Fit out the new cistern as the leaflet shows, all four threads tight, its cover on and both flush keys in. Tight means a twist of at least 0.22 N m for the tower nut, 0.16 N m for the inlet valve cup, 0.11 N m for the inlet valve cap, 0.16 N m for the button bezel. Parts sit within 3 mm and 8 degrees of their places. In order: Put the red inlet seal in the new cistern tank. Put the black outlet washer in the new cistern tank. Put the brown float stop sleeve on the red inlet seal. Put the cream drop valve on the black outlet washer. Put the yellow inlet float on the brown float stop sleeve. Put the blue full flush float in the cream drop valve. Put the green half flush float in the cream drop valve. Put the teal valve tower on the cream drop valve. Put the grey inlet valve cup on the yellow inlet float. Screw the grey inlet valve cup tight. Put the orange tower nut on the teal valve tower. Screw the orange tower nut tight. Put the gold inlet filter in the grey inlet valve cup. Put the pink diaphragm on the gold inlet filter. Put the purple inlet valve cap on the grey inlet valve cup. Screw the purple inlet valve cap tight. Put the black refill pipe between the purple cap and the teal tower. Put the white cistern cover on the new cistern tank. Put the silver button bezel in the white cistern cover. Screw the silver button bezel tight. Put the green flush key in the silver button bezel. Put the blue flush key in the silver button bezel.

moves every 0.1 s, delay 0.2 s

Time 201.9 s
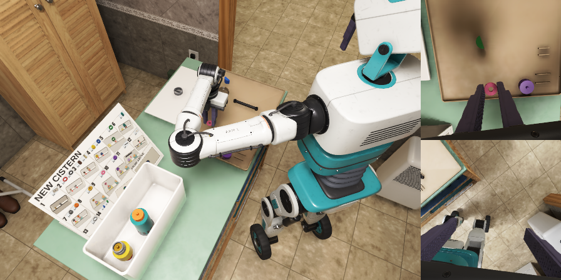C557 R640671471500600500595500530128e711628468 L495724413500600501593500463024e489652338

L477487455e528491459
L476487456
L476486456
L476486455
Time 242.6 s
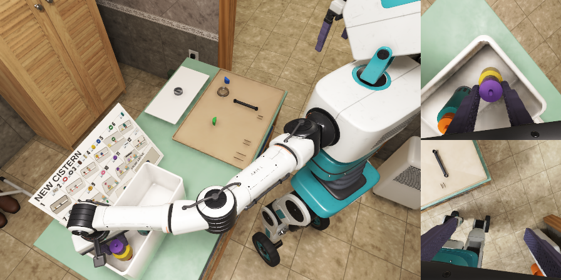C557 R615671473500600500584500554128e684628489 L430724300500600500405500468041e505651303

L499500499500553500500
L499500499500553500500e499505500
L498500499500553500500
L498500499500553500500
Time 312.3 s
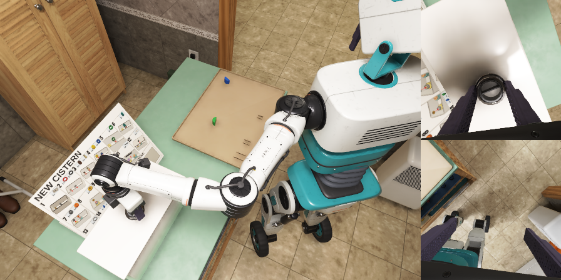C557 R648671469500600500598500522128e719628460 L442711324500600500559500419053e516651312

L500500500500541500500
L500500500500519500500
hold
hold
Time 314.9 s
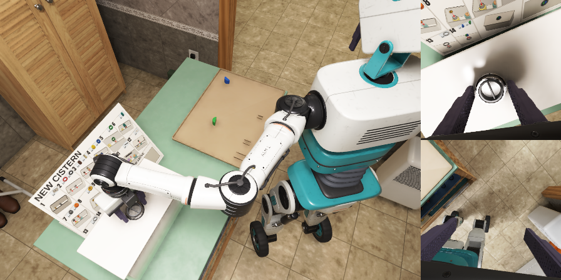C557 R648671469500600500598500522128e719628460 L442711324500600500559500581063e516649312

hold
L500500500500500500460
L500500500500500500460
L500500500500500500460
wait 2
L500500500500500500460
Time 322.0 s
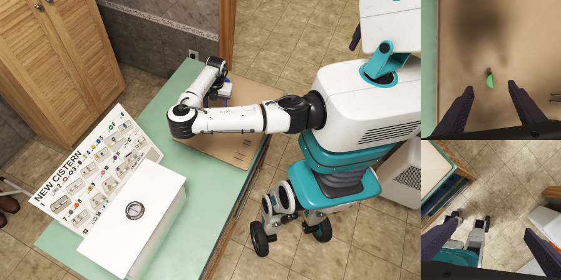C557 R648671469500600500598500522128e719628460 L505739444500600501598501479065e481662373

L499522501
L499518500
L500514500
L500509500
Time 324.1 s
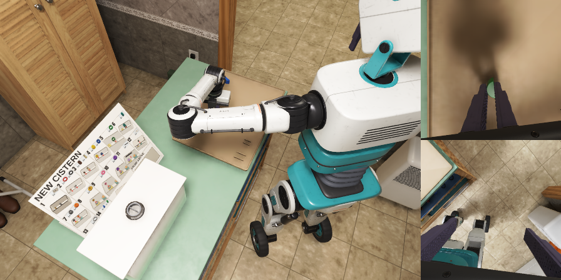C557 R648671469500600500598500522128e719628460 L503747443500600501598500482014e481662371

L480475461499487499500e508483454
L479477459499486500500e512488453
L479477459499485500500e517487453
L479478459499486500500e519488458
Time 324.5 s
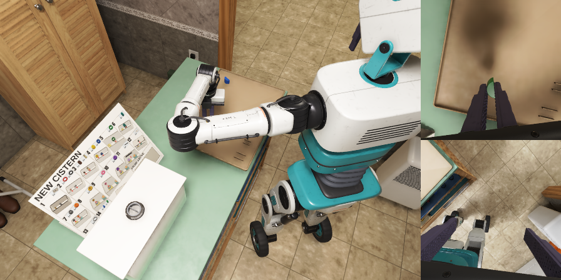C557 R648671469500600500598500522128e719628460 L495735427500600501600500500014e485654351

L479478459499486500500
L479477460500486500500
L479477459500486500500
L479477459499486500500e525496469
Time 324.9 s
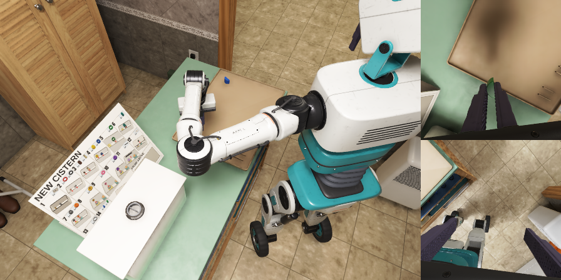C557 R648671469500600500598500522128e719628460 L486724409500600501597500523014e495649332

L479477460499486500500
L478478460499486500500
L478478459499486500500
L479478459499485500500
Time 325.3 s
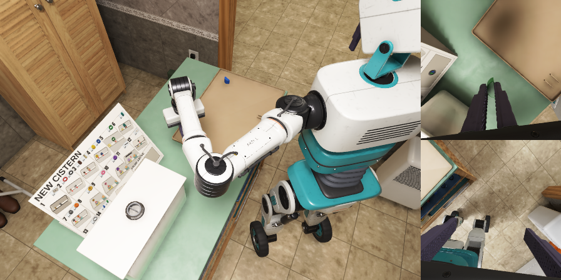C557 R648671469500600500598500522128e719628460 L477714390500600501590500543014e507647319

L479478459499485500500e518497486
L478482458499486500500e515499489
L477486456499485500500e514496491
L477490455499484501500e512496493
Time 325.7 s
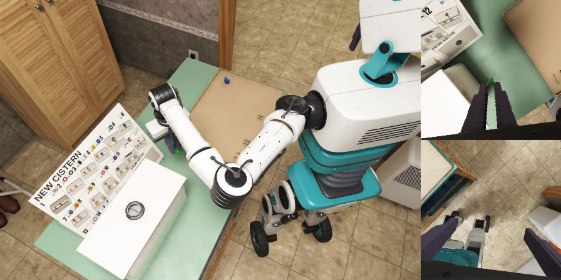C557 R649671469500600500598500522128e719628460 L467704372500600501578499562014e515646313

L476492455499484501500e509497495
L476493455500485500500e506497497
L477493455499485500500e503496499
L480494461499486501500
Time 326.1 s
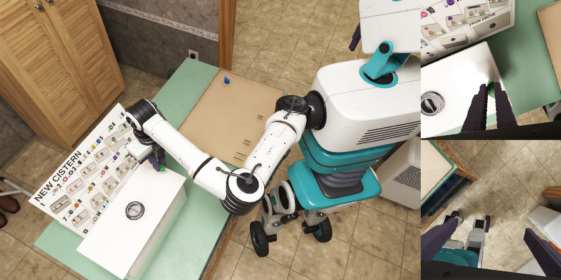C557 R649671469500600500598500522128e719628460 L457700351501600501561499579014e519644311

L484496470499489501500
L490497481499494501500
L496499492
L499500499499499500500
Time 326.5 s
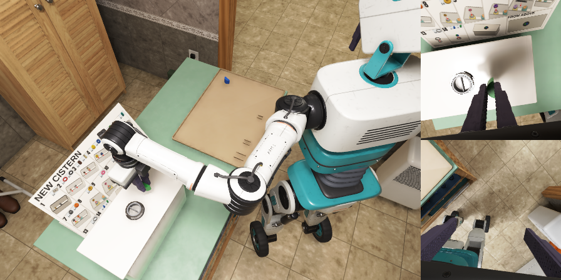C557 R648671469500600500598500522128e719628460 L449697335500600501544499590014e519643311

hold
L500500501500500500500
hold
hold
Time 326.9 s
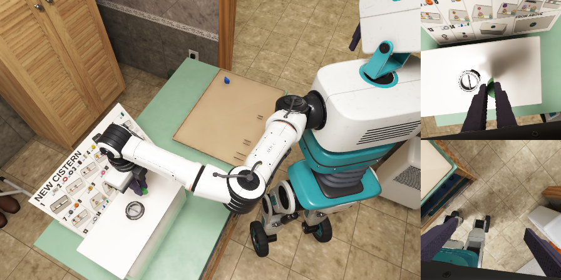C557 R648671469500600500598500522128e719628460 L449697335500600500543500590014e519642311

L499500500
hold
L499500500
hold
hold
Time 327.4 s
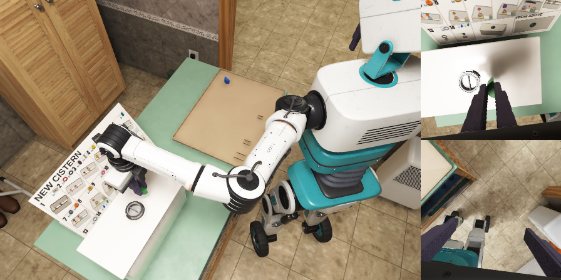C557 R648671469500600500598500522128e719628460 L448697335500600500544500590014e518643311

L495501490
L489503479
L485506473
L485507473
L489510481
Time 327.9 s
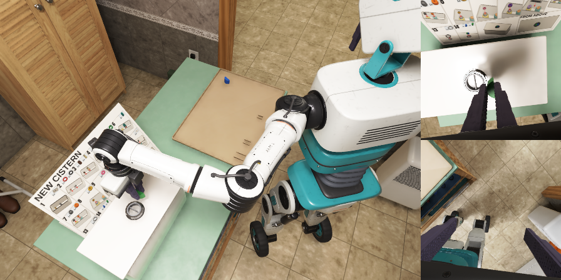C557 R649671469500600500598500522128e719628460 L445698329501600501544499590014e517643313

L495513490
L498512497
L500509499
L500504500
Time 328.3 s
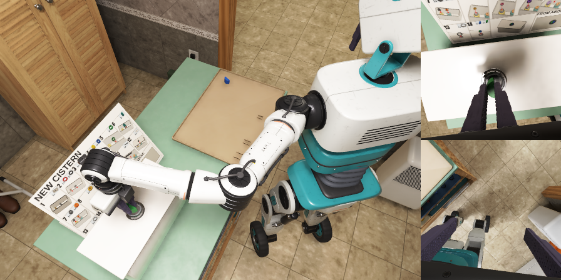C557 R648671469500600500598500522128e719628460 L441704322500600500544500590014e515645313

hold
hold
L500500499
hold
L499503499
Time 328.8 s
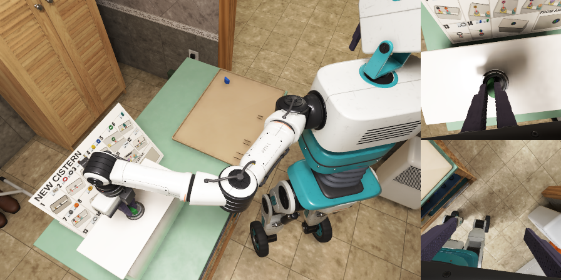C557 R648671469500600500598500522128e719628460 L441705322500600500544500590014e515645313

L499506499
L500508499e499507499
L500507499
L500505500
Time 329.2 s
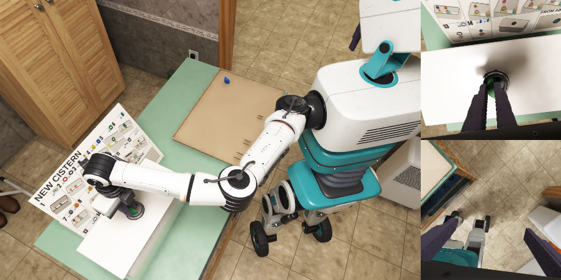C557 R649671469500600500598500522128e719628460 L441706321500600500544500590014e515647313

hold
hold
hold
L500500499500500500523
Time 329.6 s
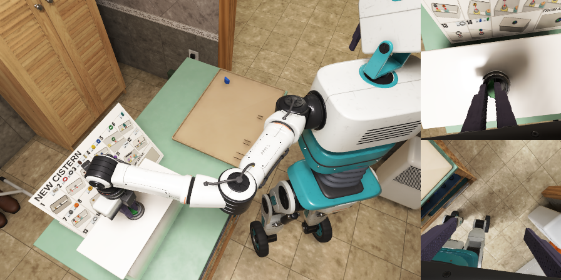C557 R648671469500600500598500522128e719628460 L441708321500600500544500590014e515648313

hold
hold
hold
hold
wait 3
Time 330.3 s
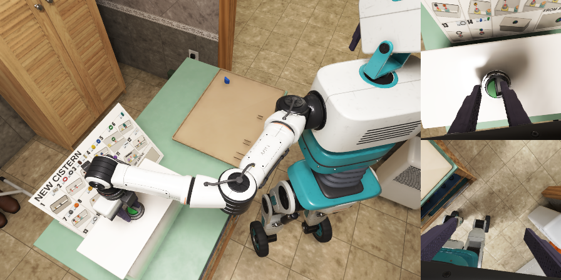C557 R648671469500600500598500522128e719628460 L441708321500600500544500590037e515648312

L501493503500502500500
L503482508500504500500
L508479519500510500500
L515487535500519500500
L519496545500524500500
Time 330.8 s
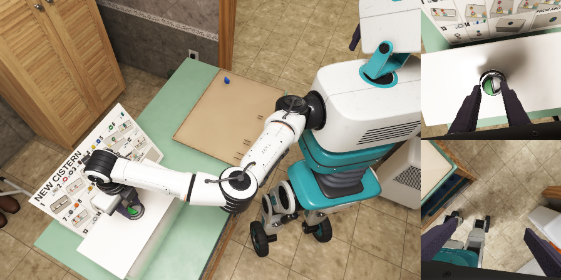C557 R648671469500600500598500522128e719628460 L443702325500600500551500586037e516645312

L520503548500526500500e501506498
L520507548501527499500
L520508548501527499500
L520509548501526499500
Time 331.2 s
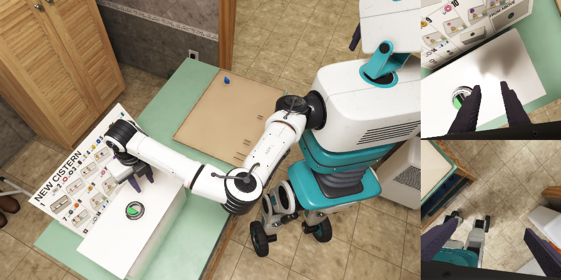C557 R648671469500600500598500522128e719628460 L451702346500600499580501560037e517646312

L521509548501526499500
L521510548501526499500e487507508
L520510548501526500500e484507511
L520510547501526500500e482505514
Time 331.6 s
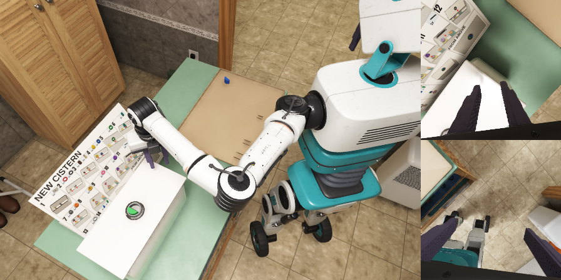C557 R649671469500600500598500522128e719628460 L460706367500600499597500523037e513647314

L520510546501525499500e479504518
L520511547501525499500e477505521
L520511547501526500500e477505523
L520511546500526500500e476504527
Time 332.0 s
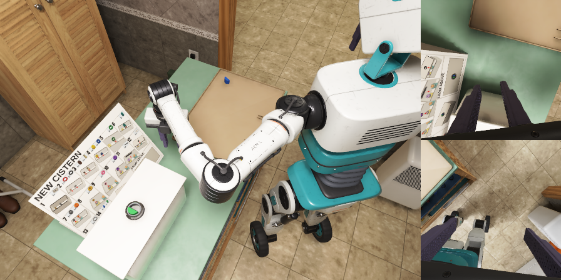C557 R648671469500600500598500522128e719628460 L469711389500600500599500483037e503649322

L520511546500525500500e475505532
L520511547501525500500e476506535
L519511547501526499500e477508538
L520511546500526499500
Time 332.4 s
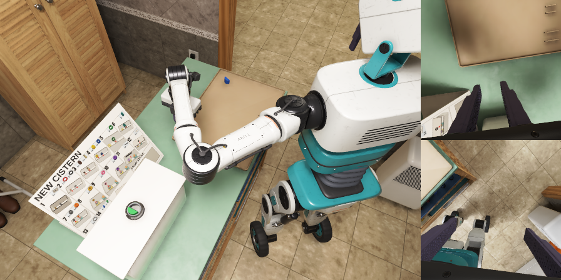C557 R648671469500600500598500522128e719628460 L478716410499600500584500446037e492652336

L520511547501526500500
L519511547501526500500
L520511546501525500500
L520511547501525500500
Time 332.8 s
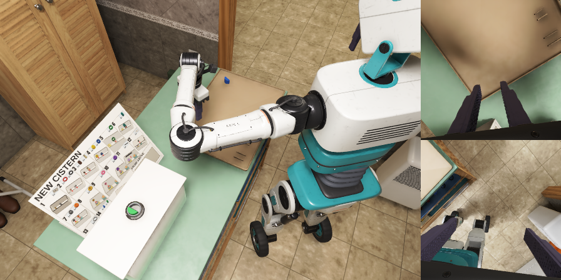C557 R648671469500600500598500522128e719628460 L487721431500600500556499417037e484656356

L520510547501526500500
L519510547501526500500
L519511546501525500500
L520511546501525500500
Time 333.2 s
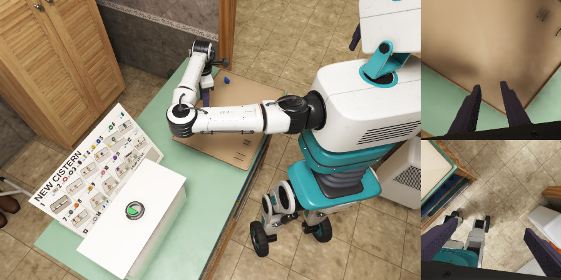C557 R648671469500600500598500522128e719628460 L496726452500600500519500402037e481661378

L520511547501526501500e509506547
L520511547501526501500
L519510547501526500500
L519511547501525500500
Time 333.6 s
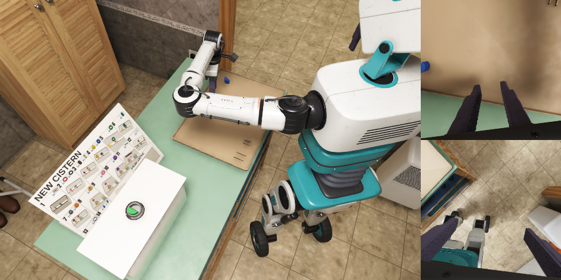C557 R648671469500600500598500522128e719628460 L506731475500600499474499403037e485665401

L519511547501525500500
L519510547501526500500
L519510547501525501500
L517509541502522501500
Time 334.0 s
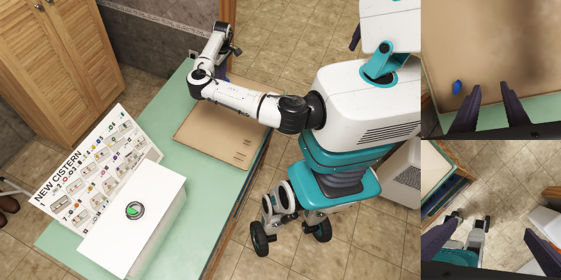C557 R648671469500600500598500522128e719628460 L515736496501600499438500421037e496668421

L513507532502518500500
L507504520501511500500
L502502509
hold
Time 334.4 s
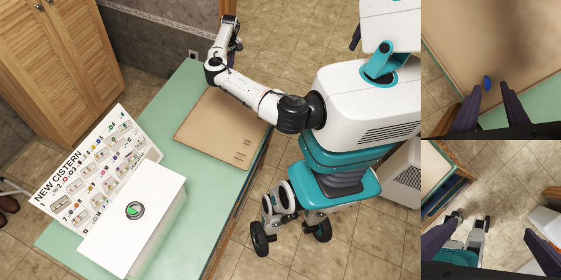C557 R649671469500600500598500522128e719628460 L520739508500600499422500437037e508669434

hold
hold
L500510500
L500520500
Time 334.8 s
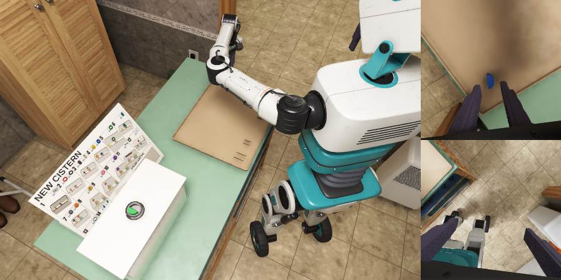C557 R648671469500600500598500522128e719628460 L520739508500600500422500437037e508669434

L499523500500501500500
L499520501
L500516500
L501511500
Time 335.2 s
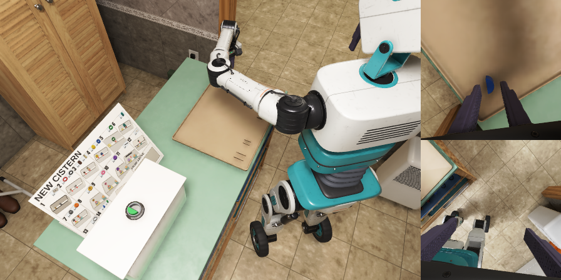C557 R648671469500600500598500522128e719628460 L519748509500600500422500438037e510673435

hold
L500502500
hold
hold
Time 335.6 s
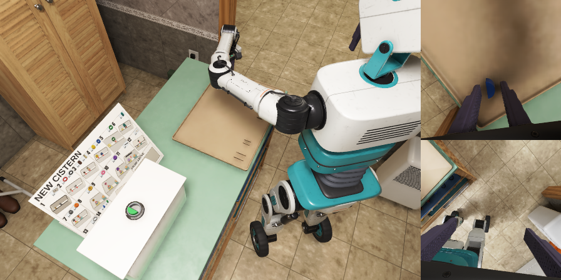C557 R648671469500600500598500522128e719628460 L520751509500600500422500438037e510674435

L500499500500500500463
hold
hold
hold
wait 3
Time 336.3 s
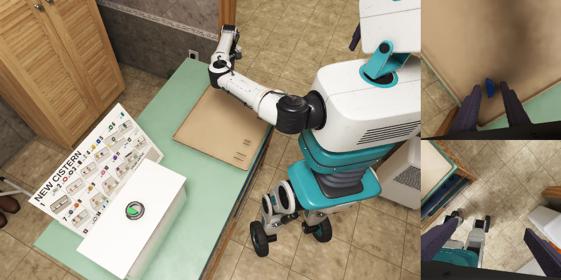C557 R648671469500600500598500522128e719628460 L520751509500600500422500438037e510674435

hold
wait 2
L499499500
L498489497500498500500
L497479492500495500500
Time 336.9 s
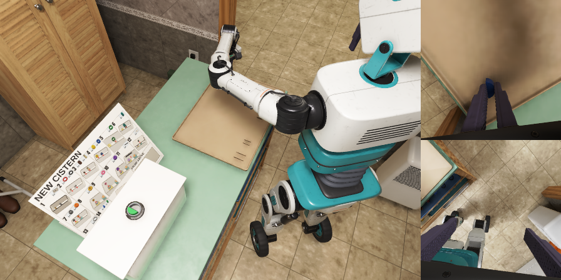C557 R648671469500600500598500522128e719628460 L520751509500600500422500438014e510674435

L492476478500487500500
L485478464500479500500
L482482456499474499500
L481485453499473499500
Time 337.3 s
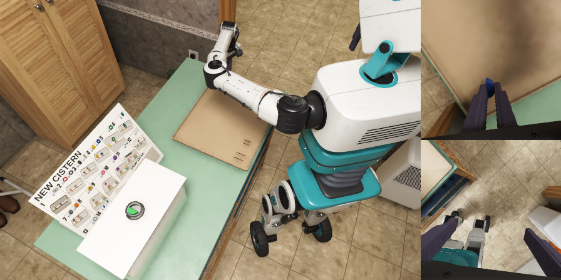C557 R649671469500600500598500522128e719628460 L517742502499600501432500427014e500670425

L481486453499472499500
L481486453499472499500
L481487452499472499500
L481487452499472499500
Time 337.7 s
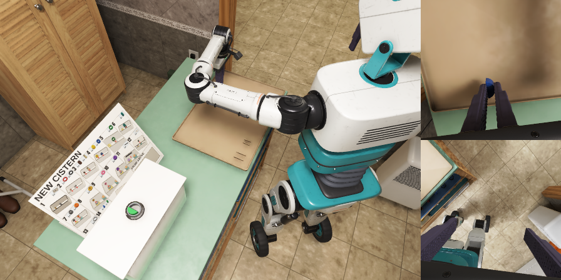C557 R648671469500600500598500522128e719628460 L508735481500600502467501405014e487667406

L481487453498472499500
L481486453498472499500
L481486453499472500500
L480486453499472500500
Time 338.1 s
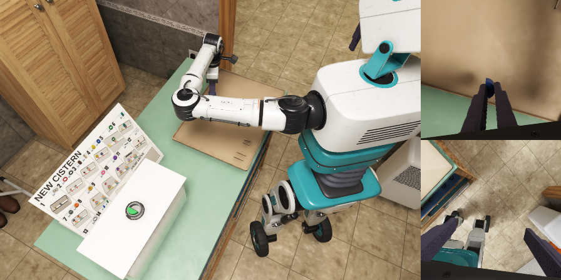C557 R648671469500600500598500522128e719628460 L500729460500600501510501400014e481663384

L480486453499472499500
L481487453499472499500
L481487454499472500500
L481486454499473500500
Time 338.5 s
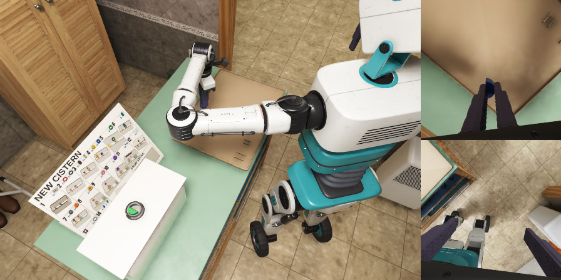C557 R648671469500600500598500522128e719628460 L491723439500600501551501414014e482657361

L481486454499473500500e516491454
L481486454500472500500e519495457
L481486454500472500500
L481486454499473499500
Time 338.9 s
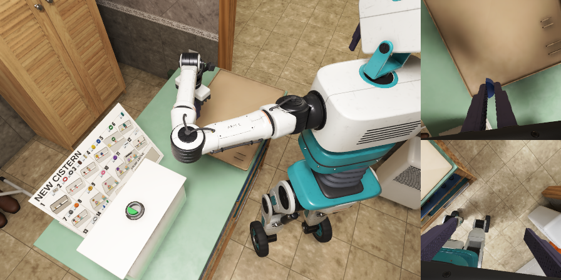C557 R648671469500600500598500522128e719628460 L482717419499600501582501443014e490652341

L480487454499473500500
L480487454499473500500e524495470
L481486454499473500500e523498474
L481486454500472500500e523497477
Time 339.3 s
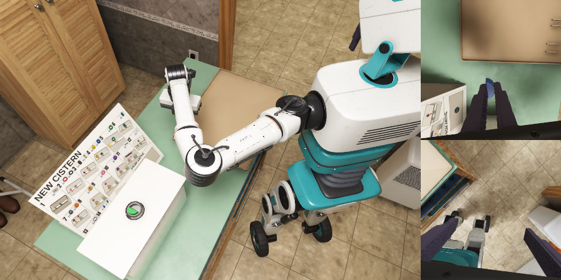C557 R648671469500600500598500522128e719628460 L474711398500600501599500483014e501649325

L480486454499472500500e521495481
L480487454499473500500e520496483
L480489453499473500500
L480490453499472500500
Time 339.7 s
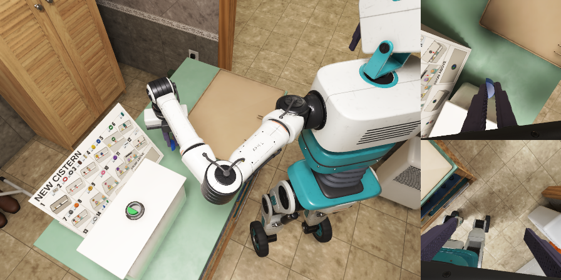C557 R649671469500600500598500522128e719628460 L465704377500600501597499526014e510648316

L480491452499472501500
L480492452499472501500e512495493
L481493453499472500500e509497495
L481494455499473500500e504497498
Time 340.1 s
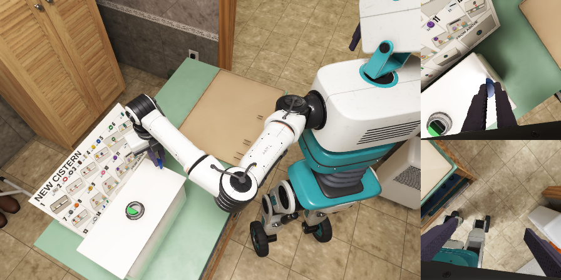C557 R648671469500600500598500522128e719628460 L457700356500600501577499564014e517645312

L484495463499478501500
L489496473499485501500
L494497486499492500500
hold
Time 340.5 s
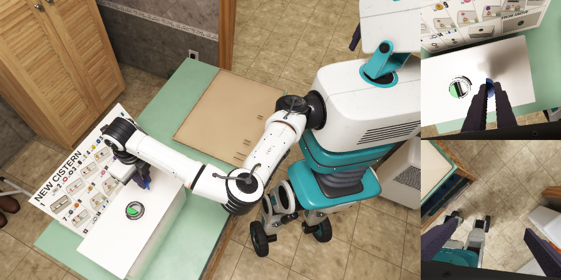C557 R648671469500600500598500522128e719628460 L449697337500600501548499588014e518644311

hold
hold
L495500491
L490501481
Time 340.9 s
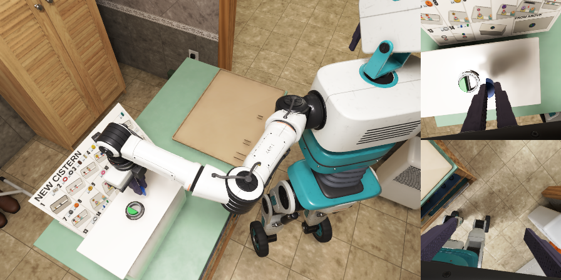C557 R648671469500600500598500522128e719628460 L448697335500600500544500590014e518644311

L488506478
L489510480500500501500
L493513488
L497514496
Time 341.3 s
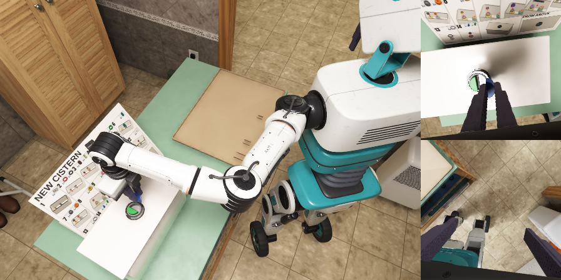C557 R648671469500600500598500522128e719628460 L444698328501600501544499590014e516644312

L500511500
L500507501
L500504500
hold
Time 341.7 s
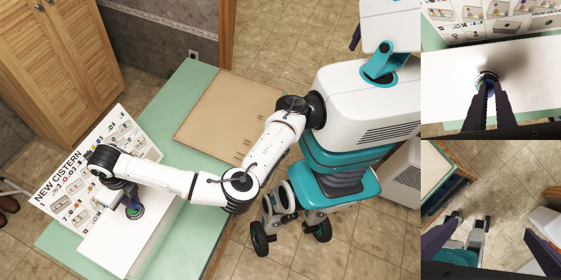C557 R648671469500600500598500522128e719628460 L443704326500600500544500590014e516646312

hold
L500500501
hold
L501503501
L501506501
hold
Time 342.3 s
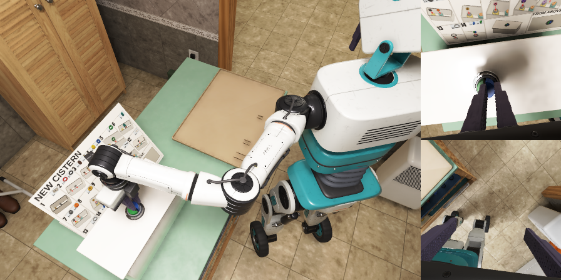C557 R648671469500600500598500522128e719628460 L443704326500600500544500590014e517647312

L500501500
hold
hold
L500500500500500500526
